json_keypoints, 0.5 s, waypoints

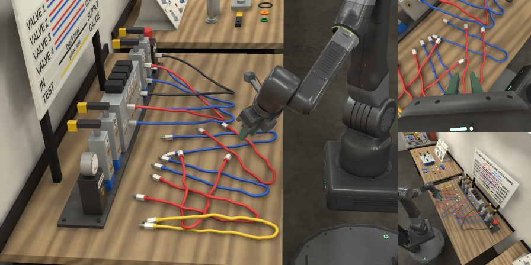R 397 182 120, 37 -36 -86, -70 -71 0, 25. Base. Camera 302 1563 1025, 13 -83 -54, -99 -13 -5
{"arm": {"points": [352.6, 224.9, 223.0, 412.3, 198.1, 120.0, 380.9, 166.0, 119.9]}, "base": [0.0, 0.0, 0.000]}

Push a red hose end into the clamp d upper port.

{"arm": {"points": [335.4, 261.0, 188.4, 392.5, 231.5, 84.6, 359.5, 201.0, 84.9]}, "base": [0.2, 0.0, 0.000]}
